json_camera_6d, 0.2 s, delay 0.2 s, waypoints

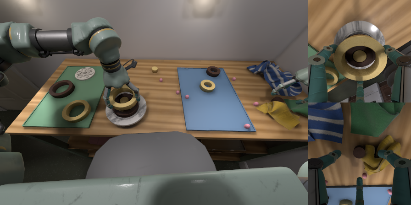R 664 -45 564, -1 59 81, -55 68 -49, 99, tips 0 -58 146, 50 29 147, -50 29 147. L -137 -28 490, 0 59 81, 98 16 -12, 118, tips 0 69 147, 59 -31 148, -58 -31 148. Base. Camera 509, 0 -58 -81
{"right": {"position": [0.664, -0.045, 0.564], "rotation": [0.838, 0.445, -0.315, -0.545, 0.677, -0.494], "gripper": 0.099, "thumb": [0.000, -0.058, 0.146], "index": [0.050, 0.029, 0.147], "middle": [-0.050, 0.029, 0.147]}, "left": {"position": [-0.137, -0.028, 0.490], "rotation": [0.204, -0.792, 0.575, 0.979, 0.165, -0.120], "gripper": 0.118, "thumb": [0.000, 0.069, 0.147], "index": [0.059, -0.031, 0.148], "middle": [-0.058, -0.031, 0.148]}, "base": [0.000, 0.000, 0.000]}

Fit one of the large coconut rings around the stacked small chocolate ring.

{"right": {"position": [0.677, -0.037, 0.578], "rotation": [0.847, 0.431, -0.310, -0.531, 0.690, -0.491], "gripper": 0.099, "thumb": [0.000, -0.058, 0.146], "index": [0.050, 0.029, 0.147], "middle": [-0.050, 0.029, 0.147]}, "left": {"position": [-0.137, -0.028, 0.490], "rotation": [0.203, -0.797, 0.568, 0.979, 0.164, -0.120], "gripper": 0.102, "thumb": [-0.001, 0.053, 0.149], "index": [0.044, -0.018, 0.149], "middle": [-0.043, -0.018, 0.149]}, "base": [0.000, 0.000, 0.000]}
